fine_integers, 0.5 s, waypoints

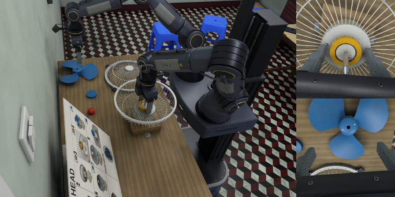R 618 -290 932, 0 0 -100, 1 -100 0, 110. L 375 94 916, -1 0 -100, -16 99 0, 69. Base. Camera 623 794 1678, -25 -67 -70, -96 27 9
61810,-29013,93209,31407,173,-21,11000,37546,9403,91624,2444,-31267,-58,6907,0,0,0

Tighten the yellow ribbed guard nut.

61802,-28990,93221,31406,174,-18,11000,37465,9388,91683,12076,-28927,-58,6907,1,-4,-2
